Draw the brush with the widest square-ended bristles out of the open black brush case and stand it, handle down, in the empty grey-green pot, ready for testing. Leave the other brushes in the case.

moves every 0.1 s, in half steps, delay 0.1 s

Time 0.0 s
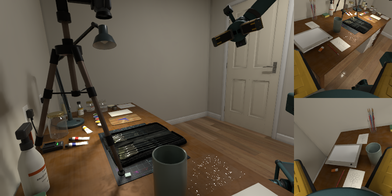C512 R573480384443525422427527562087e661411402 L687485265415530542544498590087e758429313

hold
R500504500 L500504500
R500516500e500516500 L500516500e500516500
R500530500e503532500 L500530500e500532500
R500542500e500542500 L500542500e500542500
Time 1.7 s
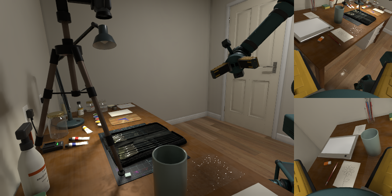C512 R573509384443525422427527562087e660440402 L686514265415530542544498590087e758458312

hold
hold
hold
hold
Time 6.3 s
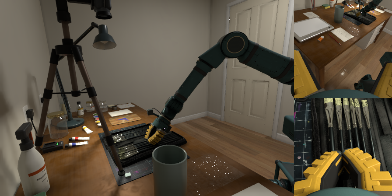C512 R498584409438574473452491587000e585486409 L687515265415530542544498590087e758459313

R500512500
R500512500
R499510502
R500500500
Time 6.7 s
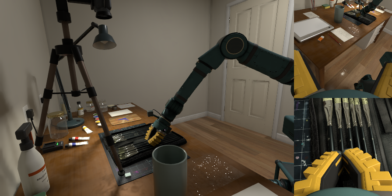C512 R498586409438574474453491588000e584487410 L687515265415530542544498590087e758459313

hold
hold
hold
hold
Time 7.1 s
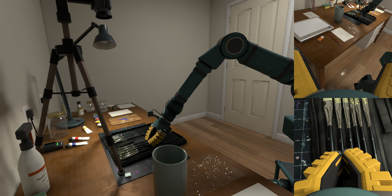C512 R498586409438574474453491588000e584487410 L687515265415530542544498590087e758459313

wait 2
R500504500
R503506502
R512508507
R523508513
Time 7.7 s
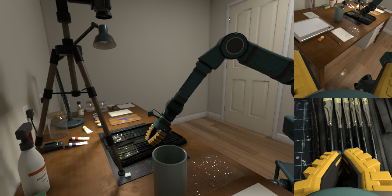C512 R499586409437573474453492588000e584487410 L687515265415530542544498590087e758459313

R529508518
R529506518
R528506517
R524506514
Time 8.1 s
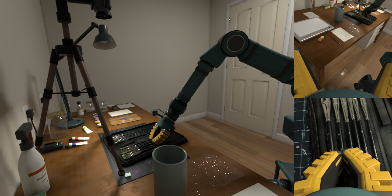C512 R504586412437573474453492588000e586485411 L687515265415530542544498590087e758459313

R515506510
hold
hold
R502506504501498498500
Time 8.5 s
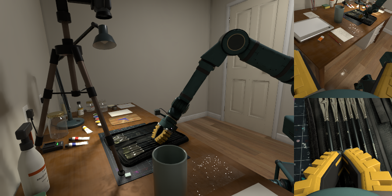C512 R506586413437573473453492588000e587484412 L687515265415530542544498590087e758459313

R500502503501492498500
R499500502503490500500
R496500499503492500500
R490502497501494498500
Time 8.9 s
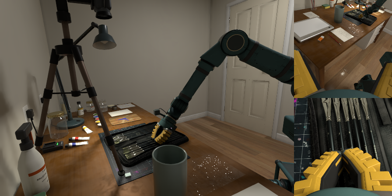C512 R506586413439574471449491585000e587484412 L687515265415530542544498590087e758459313

R483502492500496500500
R482502488
R480502487
R480502487
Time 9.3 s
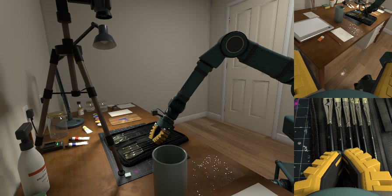C512 R503586411440574470447491584000e586486412 L687515265415530542544498590087e758459313

R480502487
R478502485
R479502488
R480502489
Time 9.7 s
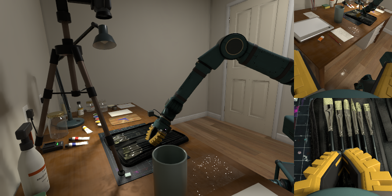C512 R499586409440574470447491584000e584488410 L687515265415530542544498590087e758459313

R480502487
R480502487
R479502488
R480502489
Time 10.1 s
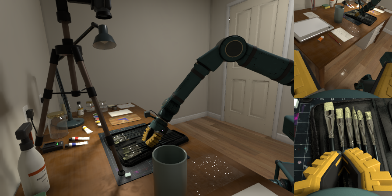C512 R495586406440574469447491584000e583490408 L687515265415530542544498590087e758459313

R482504488
R480504487
R480502487
R479502488
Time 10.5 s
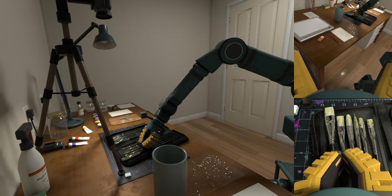C512 R491586403440574469447491584000e581492406 L687515265414530542544498590087e758459313

R479502488
R479502488
R479502488
R480502489
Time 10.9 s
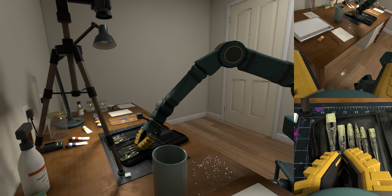C512 R487586401440574470447491584000e580495404 L687515265415530542544498590087e758459313

R480502487
R479502488
R480502489
R482502488
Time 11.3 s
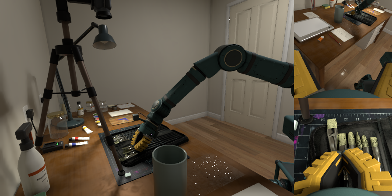C512 R483586399440574470447491584000e578498402 L687515265414530542544498590087e758459313

R480502487
R480502489
R480502489
R482500491
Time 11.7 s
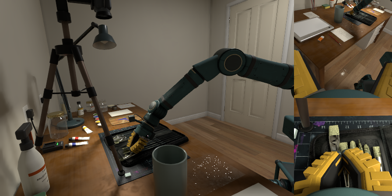C512 R479586396440574469447491584000e577502399 L687515265415530542544498590087e758459313

hold
R497502498
hold
hold
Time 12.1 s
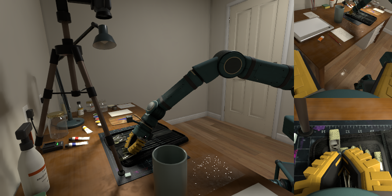C512 R477586395440574470447491584000e576504398 L687515265415530542544498590087e758459313

R506494505500504500500
R515486510500506500500
R537486524500506500500
R557494538
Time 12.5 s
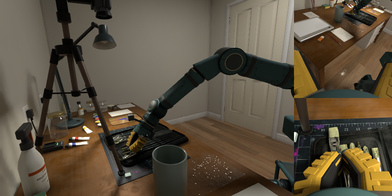C512 R479584396439574471449491586000e577501399 L687515265415530542544498590087e758459313

R569498545
R572498544
R572498544
R567500541
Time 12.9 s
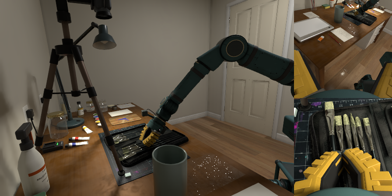C512 R494584406439574472450491586000e583490407 L687515265415530542544498590087e758459313

R549506531
R532510520
R515508507
hold
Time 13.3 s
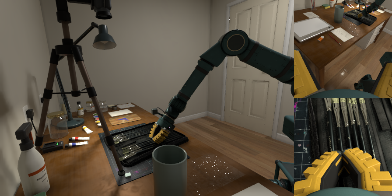C512 R504585412439574472450491586000e587484412 L687515265415530542544498590087e758459313

hold
R499500502
hold
R502504501
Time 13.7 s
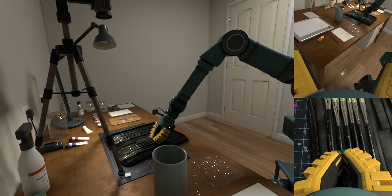C512 R504585412439574472450491586000e587484412 L687515265415530542544498590087e758459313

R502508501
R500510500
R498510499
R500500500
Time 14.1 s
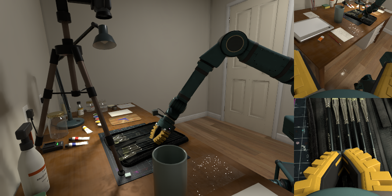C512 R504586412439574472450491586000e586485412 L687515265415530542544498590087e758459313

hold
hold
hold
hold
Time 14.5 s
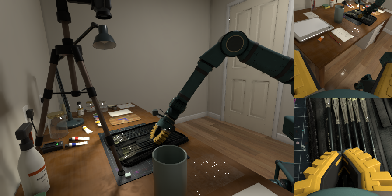C512 R504586412439574472450491586000e586485412 L687515265415530542544498590087e758459313

hold
hold
R495500496
R486502492
R480502489
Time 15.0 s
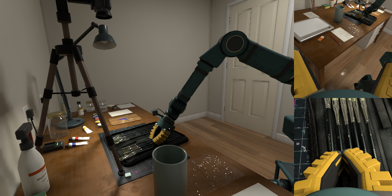C512 R503586412439574472450492586000e586485412 L687515265415530542544498590087e758459313

R479502488
R480504487
R478504485
R477502487
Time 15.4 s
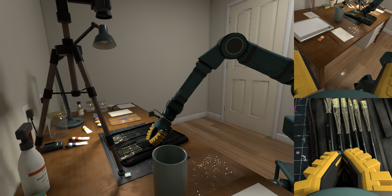C512 R499586409439574472450492586000e585487411 L687515265415530542544498590087e758459313

R476502489
R477502490
R479502488
R479502488
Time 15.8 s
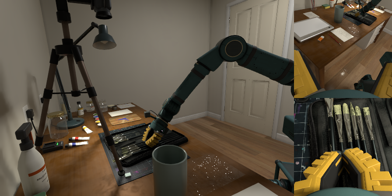C512 R495586407439574472450492586000e583490409 L687515265415530542544498590087e758459313

R479502488
R479502488
R479502488
R479502488
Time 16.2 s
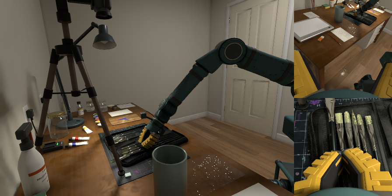C512 R490586404439574472450492586000e581492407 L687515265415530542544498590087e758459313

R479502488
R477502487
R477502487
R479502488
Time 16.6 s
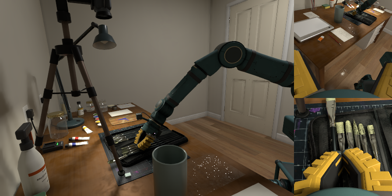C512 R486586402439574472450492586000e580495404 L687515265415530542544498590087e758459313

R479502488
R479500488
R479500488
R477502487
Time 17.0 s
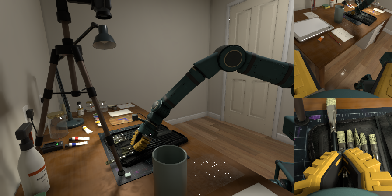C512 R482586399439574472450492586000e578499402 L687515265414530542544498590087e758459313

R479502488
R480502489
R479502488
R479502488
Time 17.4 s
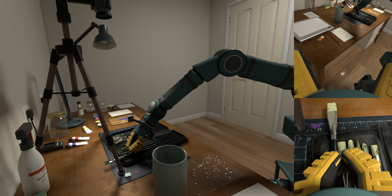C512 R477586397439574472450492586000e577502399 L687515265414530542544498590087e758459313

R480504487
R479502488
R479502488
R479502488
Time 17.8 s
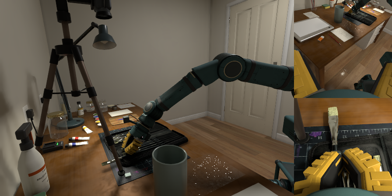C512 R473586394439574472450492586000e575507397 L687515265414530542544498590087e758459313

R479502488
R482502491
hold
hold
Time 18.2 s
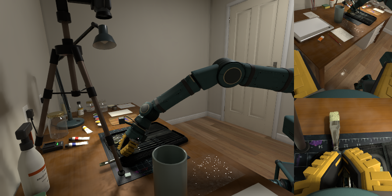C512 R470586392439574472450492586000e574512394 L687515265415530542544498590087e758459313

R500500500500500500521
R498496499493504499500
R494490498485506496500
R485490490487504497500
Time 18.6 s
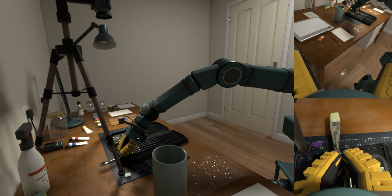C512 R469586392439574470451495587000e574512395 L687515265415530542544498590087e758459313

R478498480491502498500
R474508475494502501500
R476512476
R484518485497500500500
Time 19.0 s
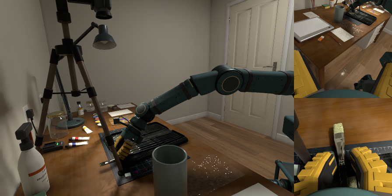C512 R465586388439572467453501588023e572518394 L686515265415530542544498590087e758459313

R490522490
R497520498
R498514499
R500506500
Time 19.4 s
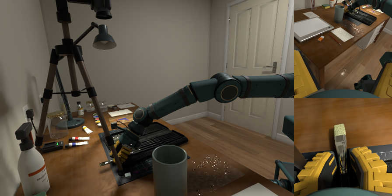C512 R463590386440572466453502588023e572526394 L686515265415530542544498590087e758459313

hold
hold
R501506498500500500477
hold
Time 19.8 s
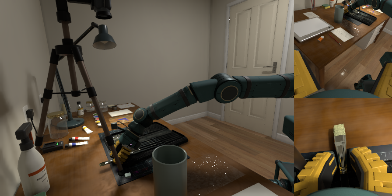C512 R463590386439572466453502588022e572526394 L687515265415530542544498590087e758459313

hold
R501504498
R500504500
hold
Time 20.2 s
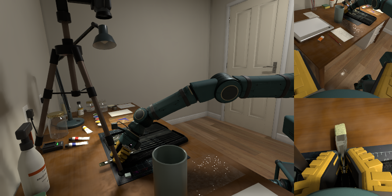C512 R463590386439572466453502588009e572526394 L687515265415530542544498590087e758459313

hold
hold
R498500499499500502500
R497494500498500503500
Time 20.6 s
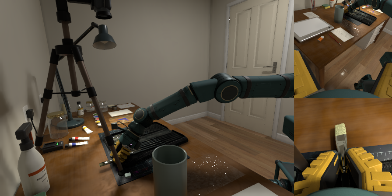C512 R463590386439572466453502588009e572526394 L687515265415530542544498590087e758459313

R490484503497502508500
R483474505495506509500
R474468510493510512500
R466468517493514512500
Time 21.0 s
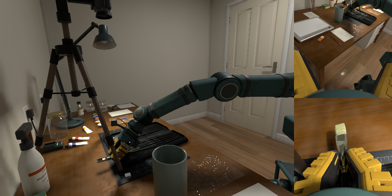C512 R460586386435567465455502589009e572525395 L687515265415530542544498590087e758459313

R465464521493516515500
R467458520495516519500
R471452518494516521500
R476452517494516521500
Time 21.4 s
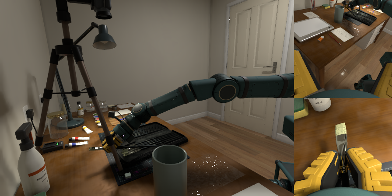C512 R453577390423557470465502594009e572527397 L687515265415530542544498590087e758459313

R484450518495512519500
R492448517496510515500
R504452514
R517462511
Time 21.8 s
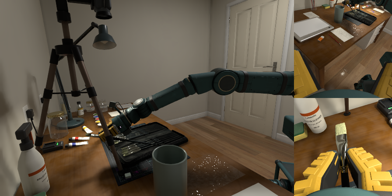C512 R450567394415546476474502596009e572520400 L687515265415530542544498590087e758459313

R513478506
R504492501500498497500
hold
R501502498500500500500
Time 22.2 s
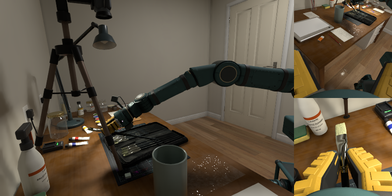C512 R452563395415547475473502596009e574513401 L687515265415530542544498590087e758459313

R502500501
hold
R498500499
hold
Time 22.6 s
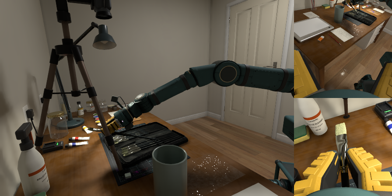C512 R453563395415547475473502596009e574512401 L687515265415530542544498590087e758459313

R502498501
R508494503500498500500
R518486506499496502500
R535474510498494503500
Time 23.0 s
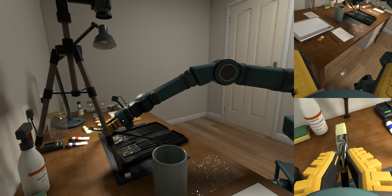C512 R454562395415546474472502596009e574511402 L686515265415530542544498590087e758459313

R553462514496490505500e530422536
R567450515494486508500e540410537
R576446514493484509500
R575440506491482508500
